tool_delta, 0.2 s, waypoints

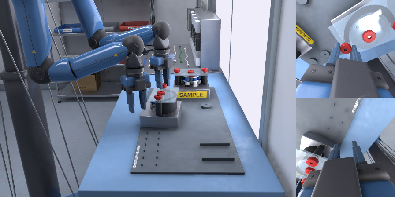R -60 440 1038, 1 100 0, -87 0 -49, 37. L 42 424 1236, 0 100 0, -76 0 -65, 31. Base. Camera 560, -2 37 93, 100 5 0

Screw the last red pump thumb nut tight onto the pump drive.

R502500501500500500500 L502500500500499500499
